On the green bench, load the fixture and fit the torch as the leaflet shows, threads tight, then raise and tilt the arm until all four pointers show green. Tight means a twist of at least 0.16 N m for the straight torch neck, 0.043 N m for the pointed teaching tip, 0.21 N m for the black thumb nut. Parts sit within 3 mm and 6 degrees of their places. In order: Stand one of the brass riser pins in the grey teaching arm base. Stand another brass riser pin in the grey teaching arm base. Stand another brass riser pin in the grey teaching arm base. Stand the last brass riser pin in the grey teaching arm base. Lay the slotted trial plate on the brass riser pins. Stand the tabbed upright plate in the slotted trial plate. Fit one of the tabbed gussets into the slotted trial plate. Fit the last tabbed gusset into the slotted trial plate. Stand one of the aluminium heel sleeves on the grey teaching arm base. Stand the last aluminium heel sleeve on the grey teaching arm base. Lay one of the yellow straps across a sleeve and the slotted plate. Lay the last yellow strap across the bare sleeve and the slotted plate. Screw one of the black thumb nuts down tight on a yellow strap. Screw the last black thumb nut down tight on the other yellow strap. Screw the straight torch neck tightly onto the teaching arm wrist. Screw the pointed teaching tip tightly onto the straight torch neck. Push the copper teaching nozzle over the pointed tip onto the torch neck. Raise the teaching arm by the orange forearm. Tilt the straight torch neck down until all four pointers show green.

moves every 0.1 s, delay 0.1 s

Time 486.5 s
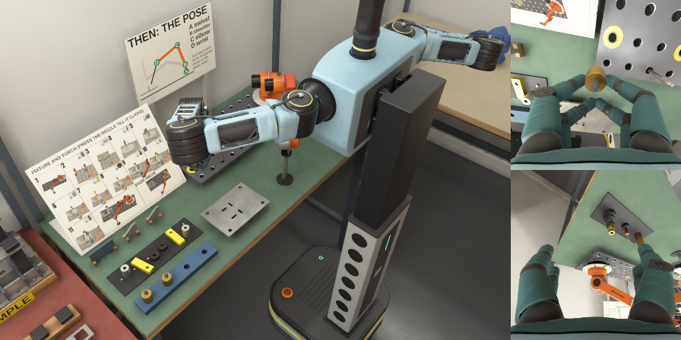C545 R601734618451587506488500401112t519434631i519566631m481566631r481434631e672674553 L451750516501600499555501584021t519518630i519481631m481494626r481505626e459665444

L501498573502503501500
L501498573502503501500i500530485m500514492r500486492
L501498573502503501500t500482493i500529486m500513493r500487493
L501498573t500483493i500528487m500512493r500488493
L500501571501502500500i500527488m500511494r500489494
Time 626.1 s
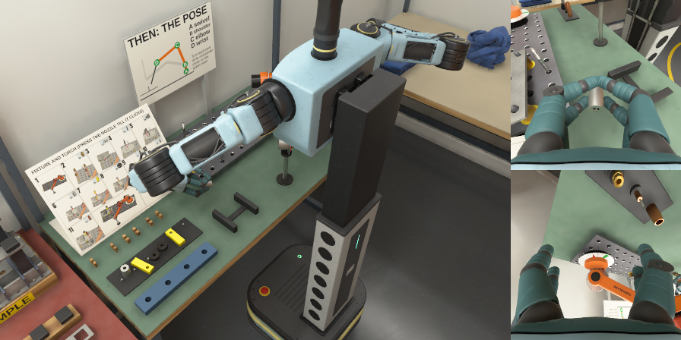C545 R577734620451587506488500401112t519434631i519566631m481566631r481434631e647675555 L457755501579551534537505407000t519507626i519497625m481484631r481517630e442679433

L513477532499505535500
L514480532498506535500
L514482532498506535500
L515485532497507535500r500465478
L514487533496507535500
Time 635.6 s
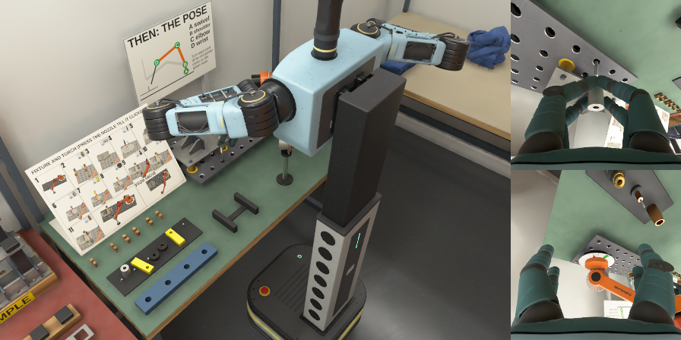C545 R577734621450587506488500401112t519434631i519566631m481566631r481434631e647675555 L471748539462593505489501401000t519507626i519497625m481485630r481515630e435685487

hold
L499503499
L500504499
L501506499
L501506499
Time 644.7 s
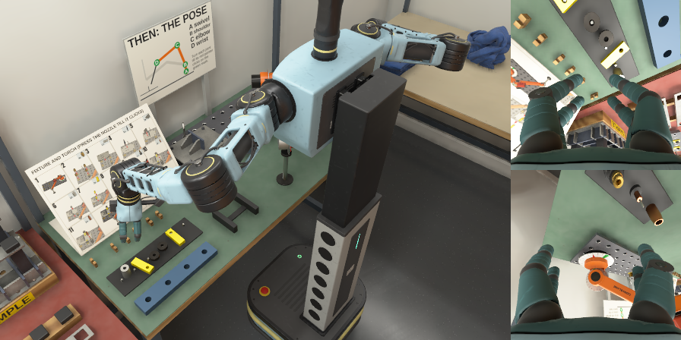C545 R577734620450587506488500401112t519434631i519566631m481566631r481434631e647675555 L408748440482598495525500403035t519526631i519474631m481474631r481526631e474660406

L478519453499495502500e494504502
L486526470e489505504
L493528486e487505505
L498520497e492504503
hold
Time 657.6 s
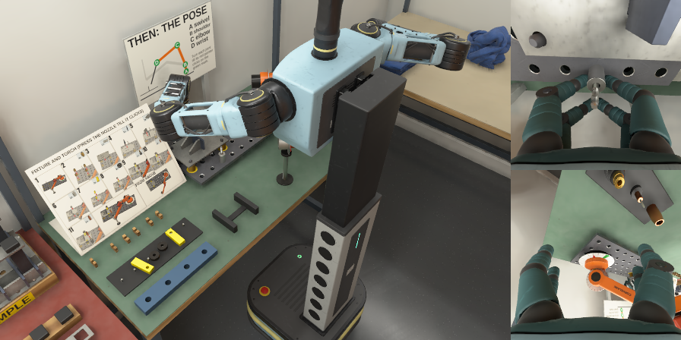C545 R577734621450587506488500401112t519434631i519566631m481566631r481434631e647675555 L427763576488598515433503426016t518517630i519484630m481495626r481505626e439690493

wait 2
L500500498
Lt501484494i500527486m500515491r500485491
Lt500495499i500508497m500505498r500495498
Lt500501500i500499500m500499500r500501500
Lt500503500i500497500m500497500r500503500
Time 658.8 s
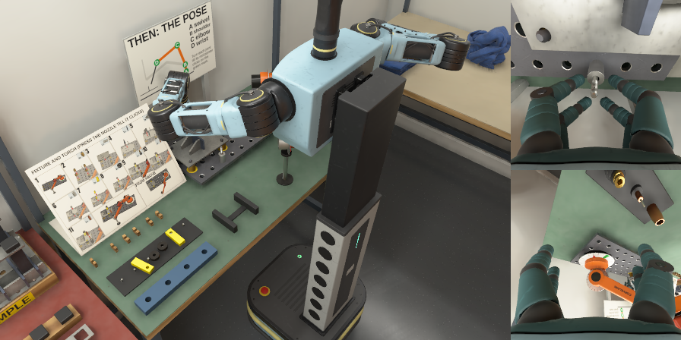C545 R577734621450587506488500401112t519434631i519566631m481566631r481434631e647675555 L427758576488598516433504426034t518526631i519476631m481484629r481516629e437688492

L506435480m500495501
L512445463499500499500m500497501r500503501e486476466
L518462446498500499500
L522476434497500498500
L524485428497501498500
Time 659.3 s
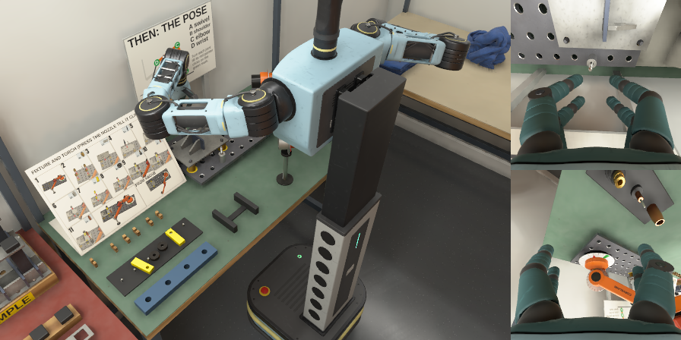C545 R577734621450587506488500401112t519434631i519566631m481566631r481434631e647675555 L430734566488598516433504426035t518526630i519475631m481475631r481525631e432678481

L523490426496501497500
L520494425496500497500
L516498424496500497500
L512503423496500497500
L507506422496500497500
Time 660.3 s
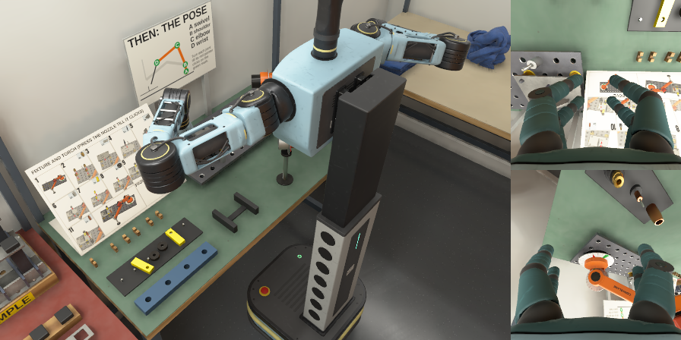C545 R577734620450587506488500401112t519434631i519566631m481566631r481434631e647675555 L440734503494600508433502426035t518526630i519475631m481475631r481525631e448667424

L491518426496500497500e553480464
L491518426495500497500
L491520429
L492527438496500498500
L494533452
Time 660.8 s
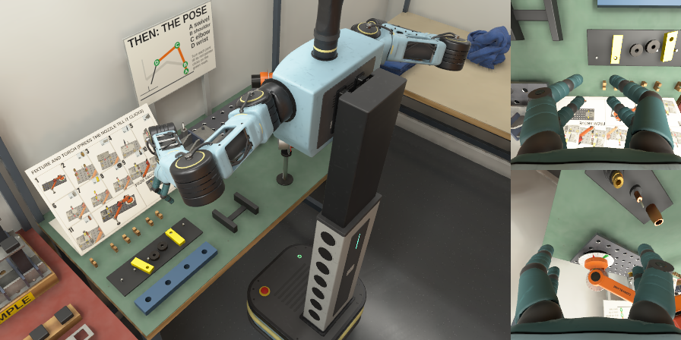C545 R577734620450587506488500401112t519434631i519566631m481566631r481434631e647675555 L436742472499600503433501426035t518526630i519475631m481475631r481525631e470658408

L496538471
L498539486498500500500
L499537496
L500532499499500500500
L501520500e490509504
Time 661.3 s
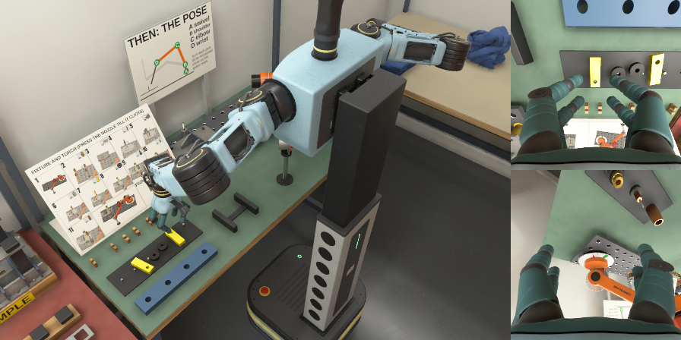C545 R577734620450587506488500401112t519434631i519566631m481566631r481434631e647675555 L434758459500600500433500426035t518526630i519475631m481475631r481525631e469657408

L501509500
hold
hold
L500500501
hold
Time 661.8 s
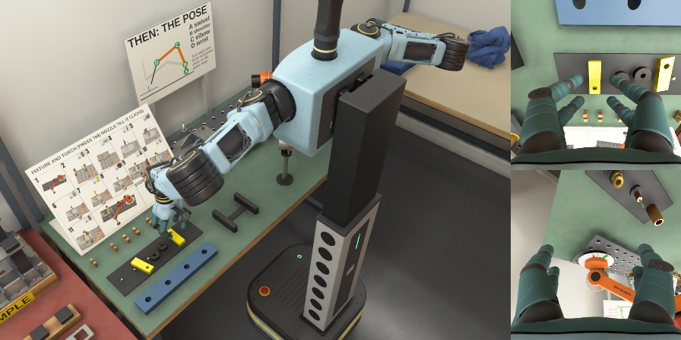C545 R577734620450587506488500401112t519434631i519566631m481566631r481434631e647675555 L435763458500600500433500426035t518526630i519475631m481475631r481525631e467659409

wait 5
L500500501
hold
hold
hold
L500512501
L500523502t501495499i500508498m500509498r500492498
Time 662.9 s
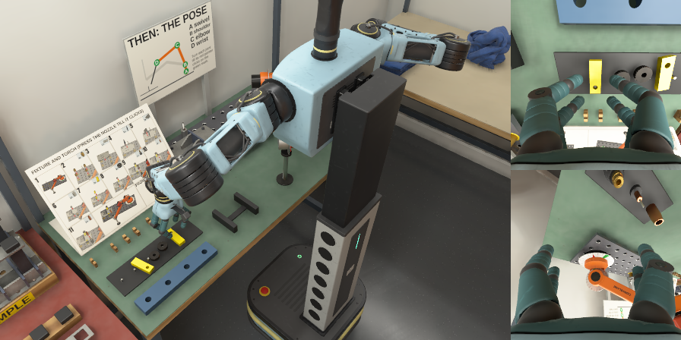C545 R577734620450587506488500401112t519434631i519566631m481566631r481434631e647675555 L435763459500600500433500426035t518526630i519475631m481475631r481525631e466660409

L500531502t501497500i500502500m500502500r500498500
L500530501t500494499i500510498m500511497r500490497
L501520501t500502501i500499501m500499501r500501501
L501510500t500501501i500498501m500498501r500502501
hold
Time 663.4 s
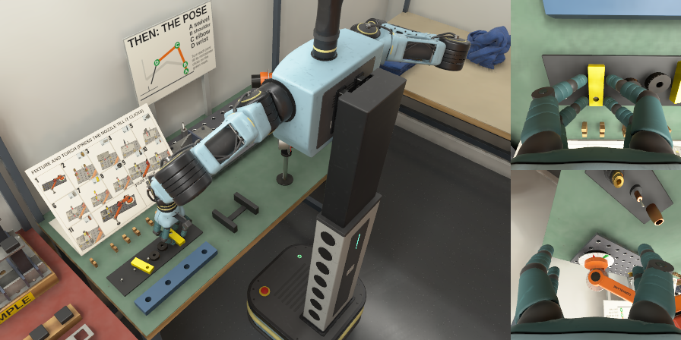C545 R577734620451587506488500401112t519434631i519566631m481566631r481434631e647675555 L434774460500600500433500426024t519521630i519481630m481482630r481519629e460663413

Lr500503501
Lm500497500
hold
hold
Lt500490500i500510500m500508500r500495500
Lm500510500
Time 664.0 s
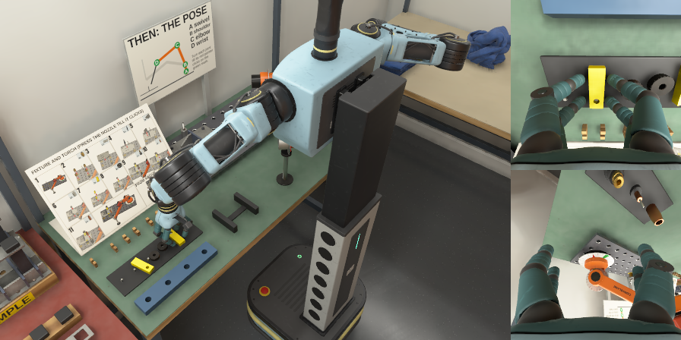C545 R577734620450587506488500401112t519434631i519566631m481566631r481434631e647675555 L435774460500600500433500426030t519523631i519477631m481477631r481522631e459664413

L501500499t500495500i500505500
Lt500501500i500499500r500495500
Lt500494498i500508497m500507498r500493498
Lt500484493i500523490m500520491r500479491
Lt500475488i500534481m500532482r500467482
L500498500t500475487i500536479m500534479r500465480
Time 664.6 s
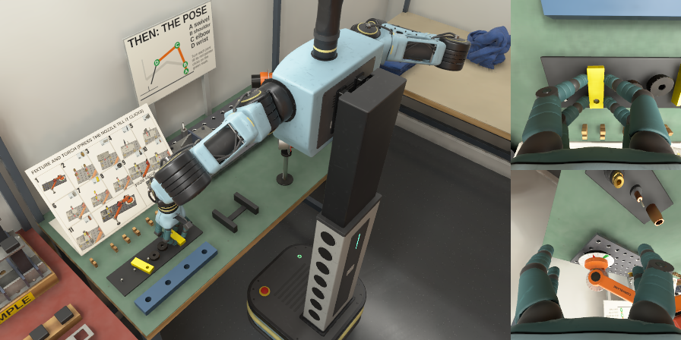C545 R577734620450587506488500401112t519434631i519566631m481566631r481434631e647675555 L435774459500600500433500426017t519516631i519483631m481484631r481518631e460664413

L500486500t500476488i500536478m500534479
L500471503i500537478m500535478
L503460516r500466480
L508458532
L511464548
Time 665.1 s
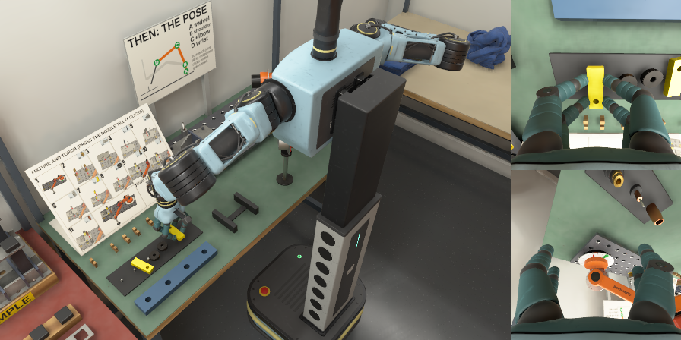C545 R577734620451587506488500401112t519434631i519566631m481566631r481434631e647675555 L435767461500600500433500426015t519515630i519484631m481485631r481516631e463661411

L513471559
L514477565
L514479567
L514479567
L514480567
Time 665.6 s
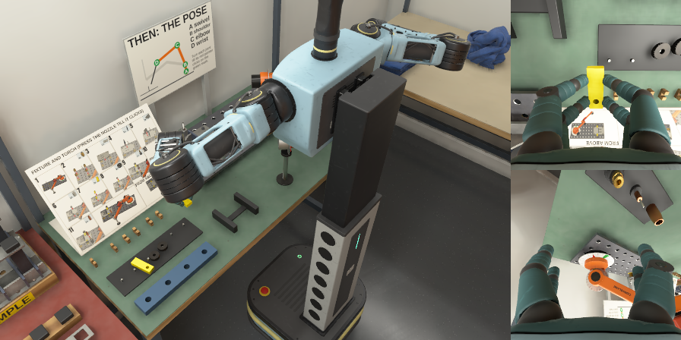C545 R577734620451587506488500401112t519434631i519566631m481566631r481434631e647675555 L440754484500600499433499426015t519515630i519484631m481485631r481516631e454666417

L512480568e460521550
L510482568e462516558
L506483569
L503485569
L499488569
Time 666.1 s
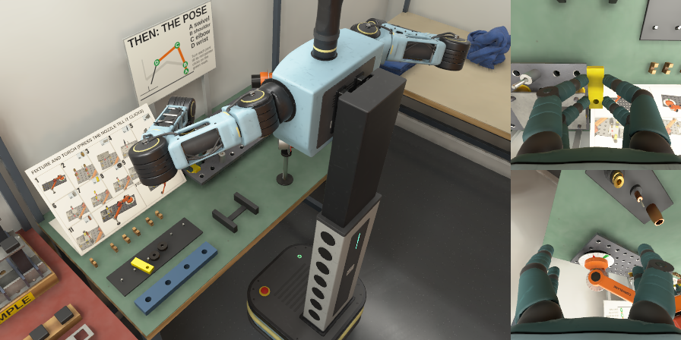C545 R577734620451587506488500401112t519434631i519566631m481566631r481434631e647675555 L445746513500600499433499426015t519515630i519484631m481485631r481516631e437674440

L496490569
L491492568
L487494568
L482497567e501502563
L480499566e506501562
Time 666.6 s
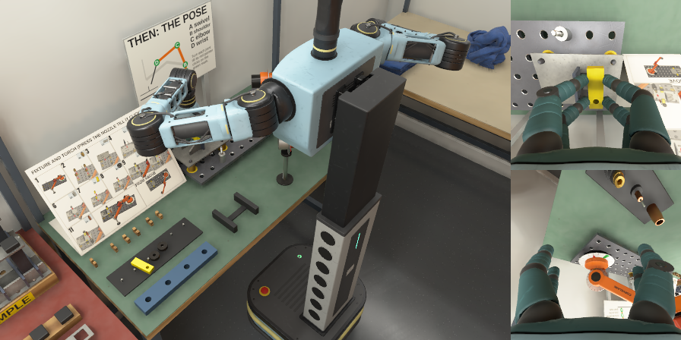C545 R577734621451587506488500401112t519434631i519566631m481566631r481434631e647675555 L442742543500600499433499426015t519515630i519484631m481485631r481516631e431678469

L480504562e511503559
L482510555e515506553
L487518537e513508537
L493522518e509509520
L496518504
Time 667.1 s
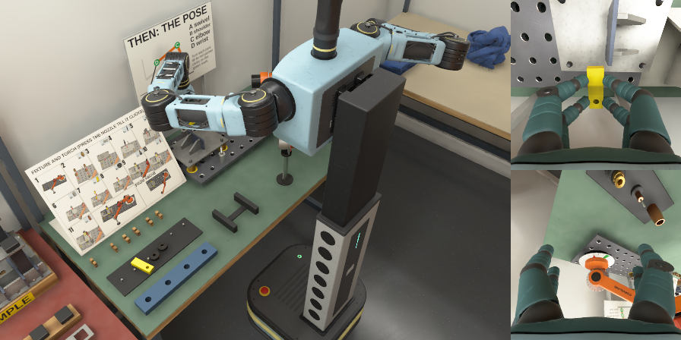C545 R577734621451587506488500401112t519434631i519566631m481566631r481434631e647675555 L435745569501600498433499426015t519515630i519484631m481485631r481516631e436680493

hold
hold
L500500498501500500500
hold
hold
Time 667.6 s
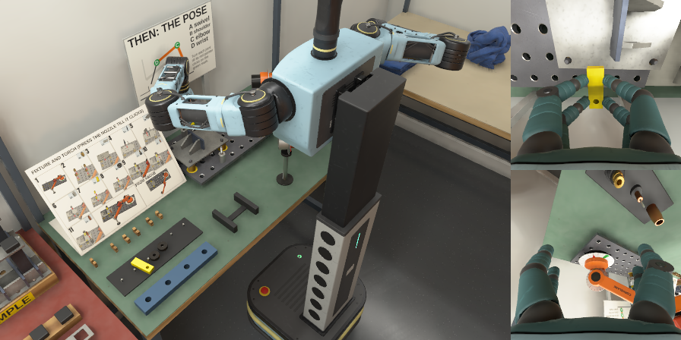C545 R577734621450587506488500401112t519434631i519566631m481566631r481434631e647675555 L434749570500600500433500426015t519515630i519484631m481485631r481516631e437682495

hold
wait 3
L500499497
hold
hold
Lt500477489i500537477m500535477
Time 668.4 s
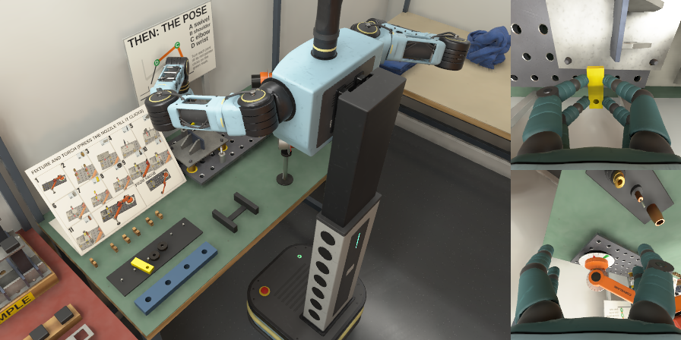C545 R577734621450587506488500401112t519434631i519566631m481566631r481434631e647675555 L434749570500600500433500426015t519515630i519484631m481485631r481516631e436682494

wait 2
L500501498
L499503498501502500500
L498504498502503500500
L499504499
hold
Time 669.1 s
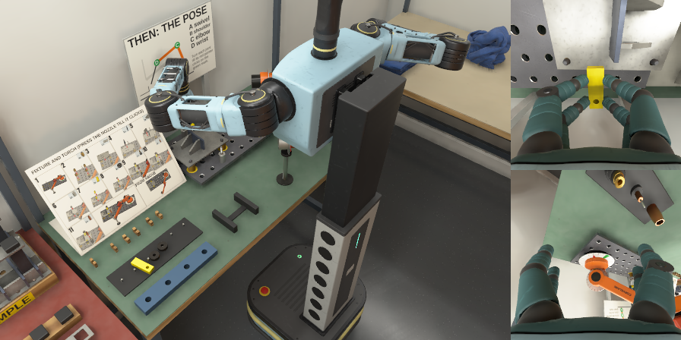C545 R577734621450587506488500401112t519434631i519566631m481566631r481434631e647675555 L434750570500600501431501427015t519515630i519484631m481485631r481516631e436682494

L500503499
L500504499
L500506498
L500506498
L500506498
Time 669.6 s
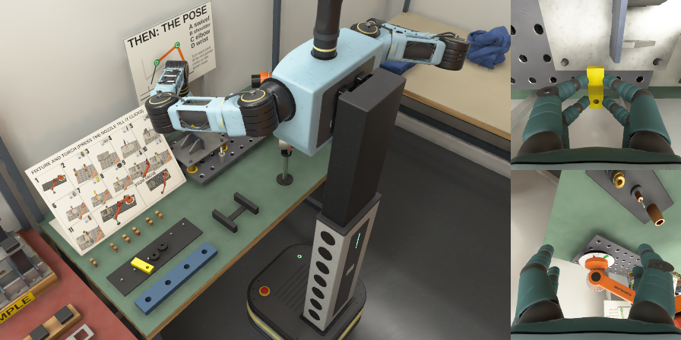C545 R577734621450587506488500401112t519434631i519566631m481566631r481434631e647675555 L434752570500600502431501428015t519515630i519484631m481485631r481516631e437683494

L500507498
L500507498
L500507498
L500506499
L500506499
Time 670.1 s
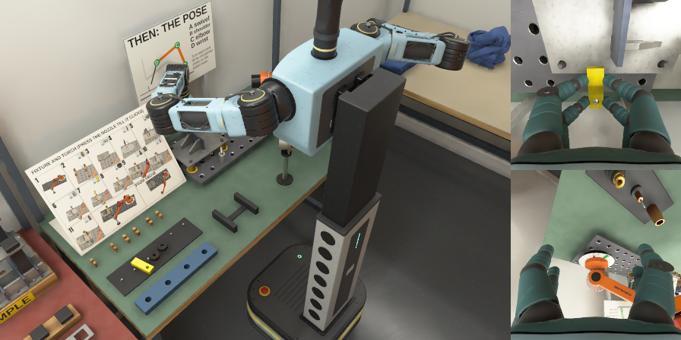C545 R577734621450587506488500401112t519434631i519566631m481566631r481434631e647675555 L434756570500600502431501428015t519515630i519484631m481485631r481516631e437685494

L500506499
L500506498
L500508498m500535477r500465479
L500499499
hold
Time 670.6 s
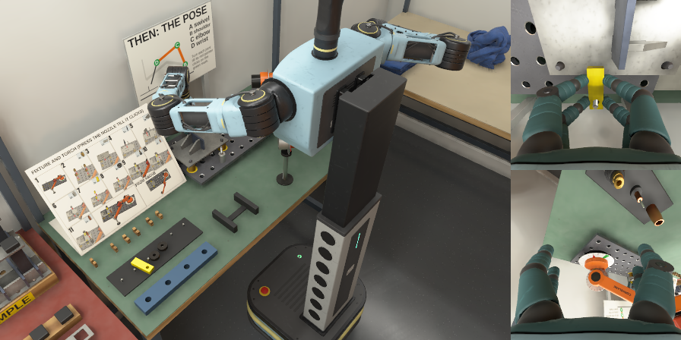C545 R577734620450587506488500401112t519434631i519566631m481566631r481434631e647675555 L434757570500600502431501428015t519515630i519484631m481485630r481516630e438685494

hold
hold
hold
hold
Li500538476m500536476r500465478
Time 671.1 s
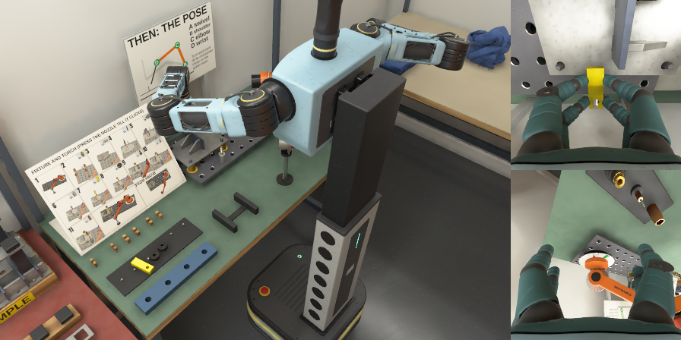C545 R577734621450587506488500401112t519434631i519566631m481566631r481434631e647675555 L434757570500600502431501428015t519515630i519484631m481485630r481516630e438685494

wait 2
L501500499
L501502499
L501505499
L500506498
L500506498
hold
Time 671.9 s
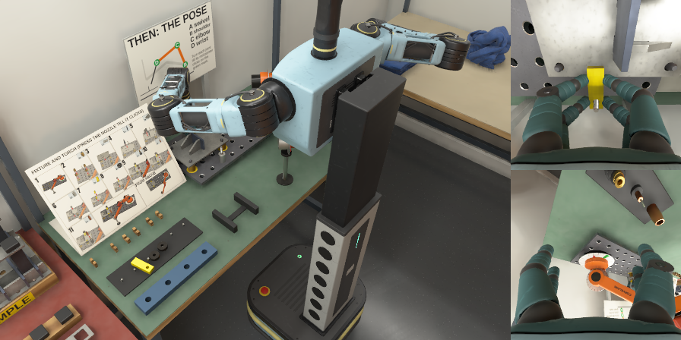C545 R577734621450587506488500401112t519434631i519566631m481566631r481434631e647675555 L434759570500600502431501428015t519515630i519484631m481485630r481516630e438686494

hold
hold
hold
L500499499
hold
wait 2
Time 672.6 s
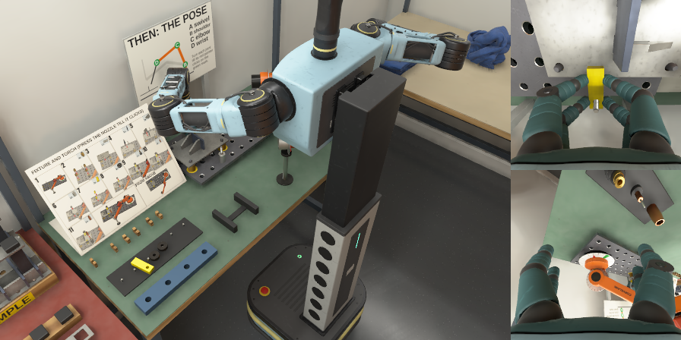C545 R577734621450587506488500401112t519434631i519566631m481566631r481434631e647675555 L434759570500600501431501428015t519515630i519484631m481485630r481516630e438686495

L500501498t500485494i500527486m500526486r500475487
L500502498t500496499i500507498m500506498r500494498
Lt500502500i500498500m500498500r500502500
L500500498t500503500i500496500m500497500r500503500
L500486498t500505500i500495500m500496500r500504500
L500468498
L500446497i500498500
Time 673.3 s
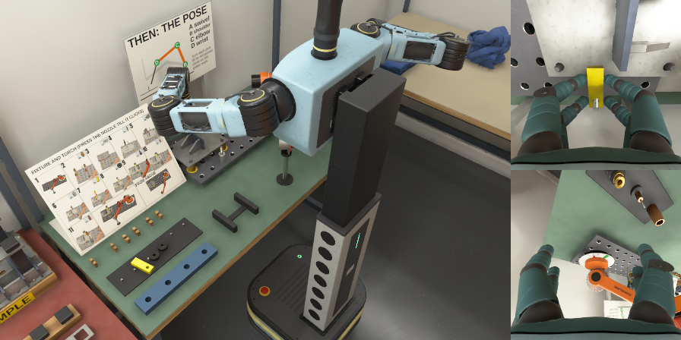C545 R577734621450587506488500401112t519434631i519566631m481566631r481434631e647675555 L434757570500600502431501428024t519520631i519479631m481481631r481520631e438686494

L502436491500498500500t500502500i500498500m500497500
L505444472500492499500r500501500
L509458451500486499500r500501500e485482453
L511474434499481499500e487487439
L512483426499479499500m500499500r500501500e492489433
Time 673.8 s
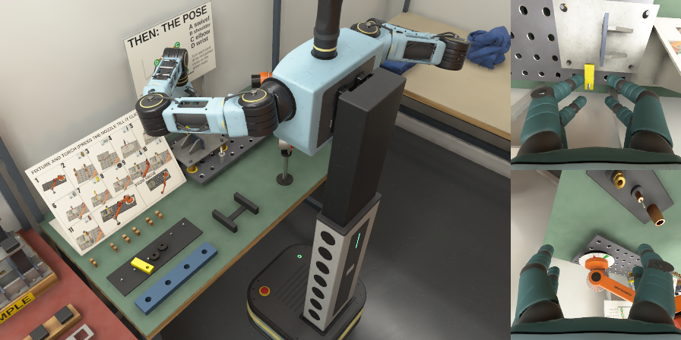C545 R577734621450587506488500401112t519434631i519566631m481566631r481434631e647675555 L436735560500600503438502421029t519522631i519477631m481478631r481522631e433678485

L512489423499477499500
L510491423498476498500t500501500
L507495423498474498500
L502498422498473498500
L498501422498472498500
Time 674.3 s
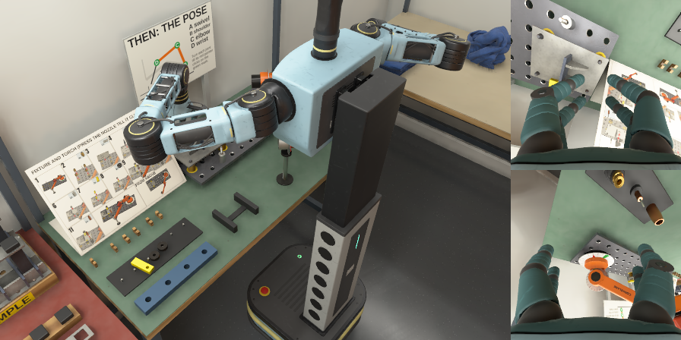C545 R577734621450587506488500401112t519434631i519566631m481566631r481434631e647675555 L439731528499600503469502405030t519523631i519477631m481477631r481523631e432674454

L494503422498471499500
L490506423498469499500
L486509424498468499500
L483511425499467499500
L481513426499467499500
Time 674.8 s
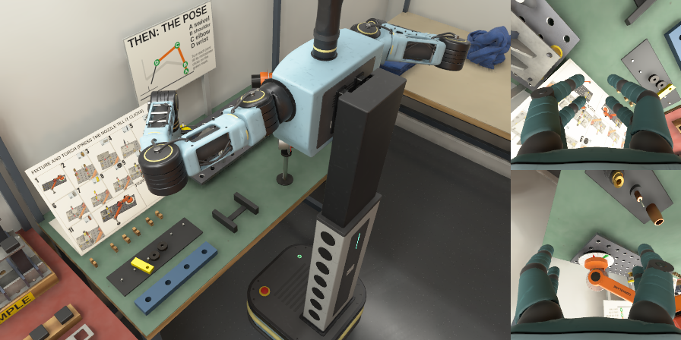C545 R577734620450587506488500401112t519434631i519566631m481566631r481434631e647675555 L435733496500600502512502401030t519523631i519477631m481477631r481523631e448667424

L478514427499467500500e549483465
L477514428498467500500e544487473
L476515429499467500500
L476515429499467500500
L476515429499467500500
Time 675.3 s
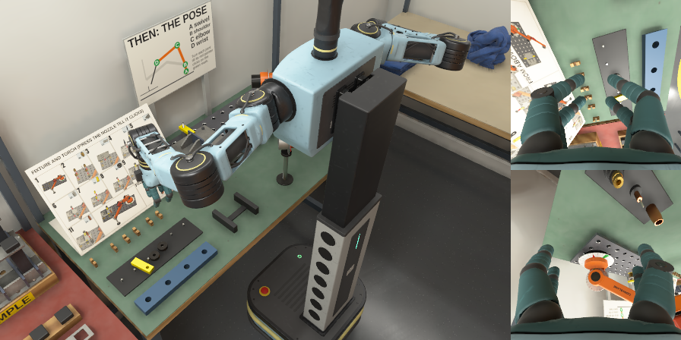C545 R577734620450587506488500401112t519434631i519566631m481566631r481434631e647675555 L426740466500600501558501418030t519523631i519477631m481477631r481523631e468660409

L477516431498468500500
L480522440499472500500e510500496
L484530452499478500500e501504499
L490536471499486501500e492507502
L495539486e486507505
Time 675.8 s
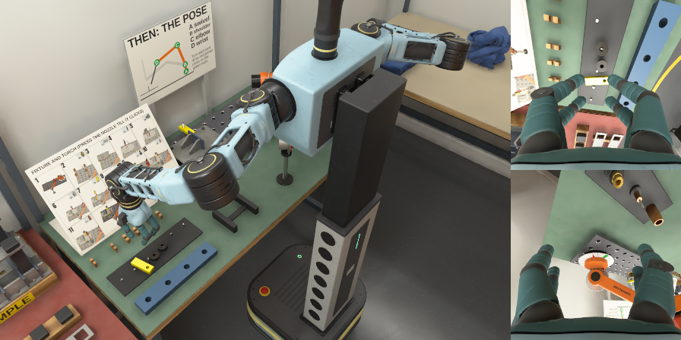C545 R577734620450587506488500401112t519434631i519566631m481566631r481434631e647675555 L417749440501600501586500449030t519523631i519477631m481477631r481523631e475658406

L499537497e482508507
L501533501e483508507
L501521501
hold
hold
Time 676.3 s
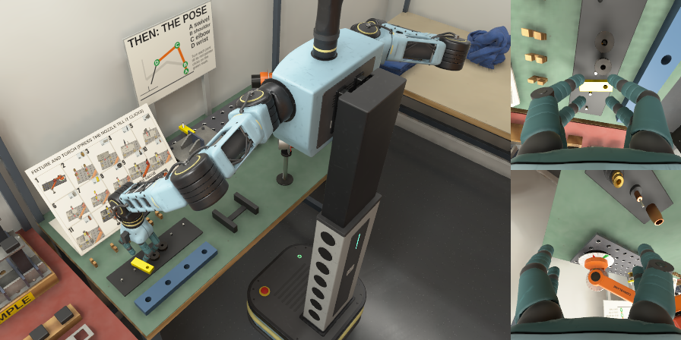C545 R577734620450587506488500401112t519434631i519566631m481566631r481434631e647675555 L416763437500600500588500452030t519523631i519477631m481477631r481523631e469661408

hold
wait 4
L500500501
L500500502
L500500503
hold
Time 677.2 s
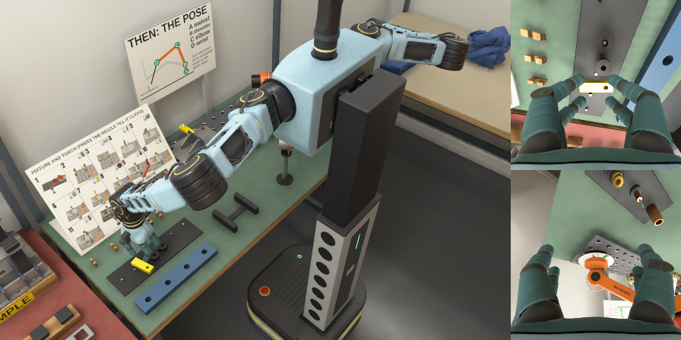C545 R577734620450587506488500401112t519434631i519566631m481566631r481434631e647675555 L416763438500600500588500452030t519523631i519477631m481477631r481523631e469661408

hold
hold
Lt500505500i500494500m500494500r500506500
L500502500t500517500i500483500m500482500r500518500
L500512499t500523500i500476500m500476500r500524500
L500523499t500519500
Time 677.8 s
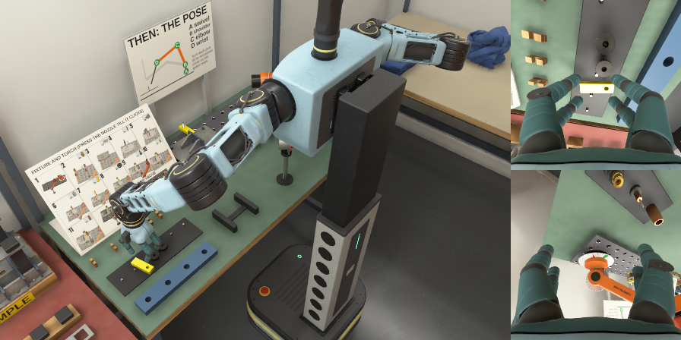C545 R577734620450587506488500401112t519434631i519566631m481566631r481434631e647675555 L416763438500600500588500452048t519533631i519469631m481468631r481532631e468661408

L500529499
L500529500
L501520500
hold
hold
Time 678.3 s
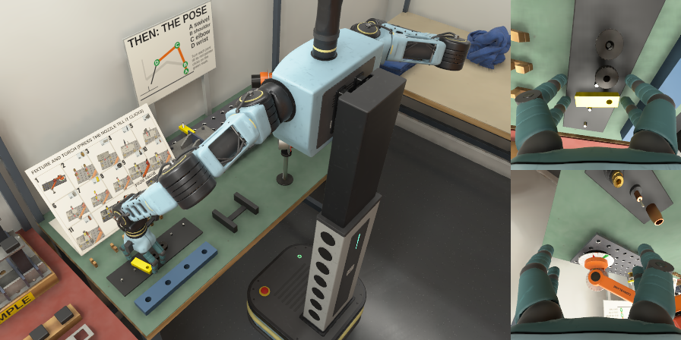C545 R577734620451587506488500401112t519434631i519566631m481566631r481434631e647675555 L416774438500600500588500452078t519547631i519453631m481453631r481547631e462664411

hold
L500500500
hold
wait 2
Lm500510500r500485500
Lm500509500
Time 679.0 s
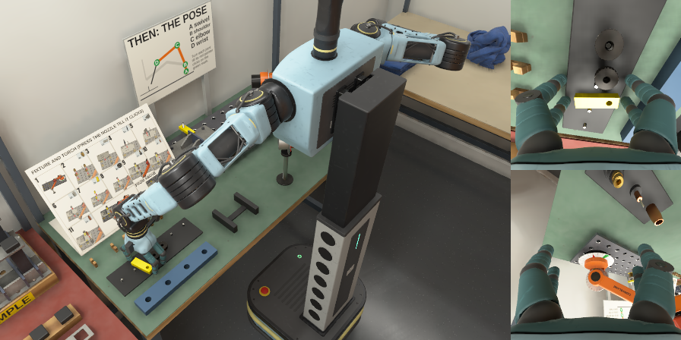C545 R577734620450587506488500401112t519434631i519566631m481566631r481434631e647675555 L416774438500600500588500452079t519547631i519453631m481453631r481547631e462664412

Lm500515500r500485500
Lm500515499r500486499
Lm500515499r500485498
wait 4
L500485500
L501469502
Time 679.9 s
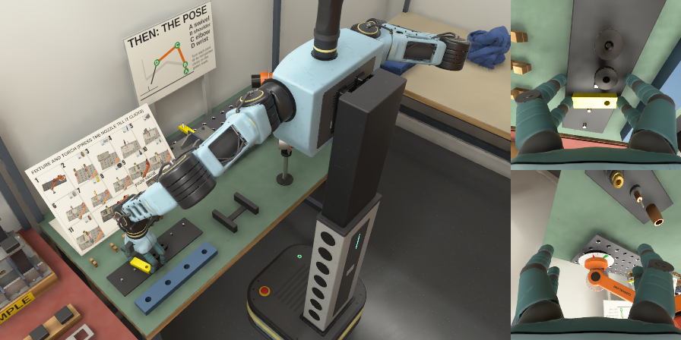C545 R577734620450587506488500401112t519434631i519566631m481566631r481434631e647675555 L416774438500600500588500452079t519547631i519453631m481459631r481538631e462664412

L504454508e525489487
L509450517500501500500e524490489
L515459532500502500500e516494493
L521472544500503499500e505498498
L525482553500504499500
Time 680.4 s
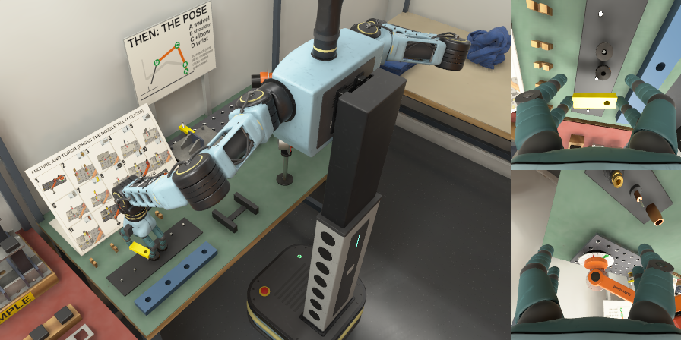C545 R577734620450587506488500401112t519434631i519566631m481566631r481434631e647675555 L419758443499600500587500451079t519547631i519452631m481459631r481538631e471660407

L526486557500504499500
L527487557
L527487557500503500500
L528487557501504500500
L528488557501504500500
